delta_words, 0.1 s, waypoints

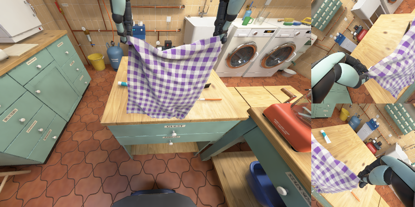R 152 84 273, 1 100 -8, -13 8 99, 0, tips 11 47 102, 19 42 105, 3 36 104. L -68 85 261, 0 100 -8, -8 -8 -99, 0, tips 12 -40 101, 19 -49 105, 4 -50 104. Base. Head -3 34. Camera 1246, 1 76 65, 100 -1 0

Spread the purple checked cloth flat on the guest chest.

R right 1 down 7 near 19 tipnear 4t505516491i497482490m501494496 L right 1 down 7 near 17 tipnear 3 tipleft 1 open 1t504486493i498514494m500506498 B501500500 E500501
